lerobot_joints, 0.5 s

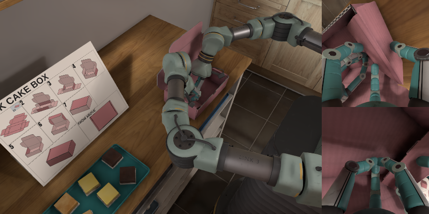R joints 83 24 -89 80 -104 76 127, 579 -26 876, 5 43 -90, 9 90 43, 0, tips 0 -2 145, 3 7 147, -7 4 147. L joints 82 23 -79 80 -119 100 113, 565 49 912, -2 -30 -95, 4 95 -30, 55, tips 0 39 146, 29 -18 145, -29 -18 145. Torso joints 327. Base. Camera 246 633 1686, 37 -50 -78, -80 -61 1
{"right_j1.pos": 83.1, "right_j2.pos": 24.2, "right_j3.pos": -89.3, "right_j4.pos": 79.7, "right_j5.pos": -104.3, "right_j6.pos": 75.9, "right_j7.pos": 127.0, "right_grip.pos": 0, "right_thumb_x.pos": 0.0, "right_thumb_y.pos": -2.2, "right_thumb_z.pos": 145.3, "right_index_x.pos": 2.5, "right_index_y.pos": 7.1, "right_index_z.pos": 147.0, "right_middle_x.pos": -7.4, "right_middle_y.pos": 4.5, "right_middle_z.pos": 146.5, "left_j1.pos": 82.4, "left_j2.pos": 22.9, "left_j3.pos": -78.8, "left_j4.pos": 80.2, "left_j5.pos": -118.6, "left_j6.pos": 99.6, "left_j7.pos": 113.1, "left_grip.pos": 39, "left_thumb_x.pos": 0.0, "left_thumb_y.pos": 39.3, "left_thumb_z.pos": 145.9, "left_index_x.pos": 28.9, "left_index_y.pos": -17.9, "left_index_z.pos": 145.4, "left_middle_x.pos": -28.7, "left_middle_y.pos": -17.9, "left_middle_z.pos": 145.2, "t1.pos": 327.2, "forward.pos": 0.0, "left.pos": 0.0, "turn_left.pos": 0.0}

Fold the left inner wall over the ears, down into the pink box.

{"right_j1.pos": 82.5, "right_j2.pos": 24.0, "right_j3.pos": -89.5, "right_j4.pos": 79.1, "right_j5.pos": -104.4, "right_j6.pos": 75.6, "right_j7.pos": 126.8, "right_grip.pos": 23, "right_thumb_x.pos": 0.0, "right_thumb_y.pos": 19.8, "right_thumb_z.pos": 129.9, "right_index_x.pos": -25.2, "right_index_y.pos": -14.9, "right_index_z.pos": 120.1, "right_middle_x.pos": 21.7, "right_middle_y.pos": -12.3, "right_middle_z.pos": 121.8, "left_j1.pos": 83.8, "left_j2.pos": 21.4, "left_j3.pos": -81.0, "left_j4.pos": 78.2, "left_j5.pos": -119.7, "left_j6.pos": 100.7, "left_j7.pos": 112.1, "left_grip.pos": 20, "left_thumb_x.pos": 0.0, "left_thumb_y.pos": 23.6, "left_thumb_z.pos": 143.5, "left_index_x.pos": 16.2, "left_index_y.pos": -9.4, "left_index_z.pos": 141.6, "left_middle_x.pos": -16.8, "left_middle_y.pos": -9.3, "left_middle_z.pos": 142.1, "t1.pos": 326.9, "forward.pos": 0.2, "left.pos": 0.0, "turn_left.pos": 0.0}
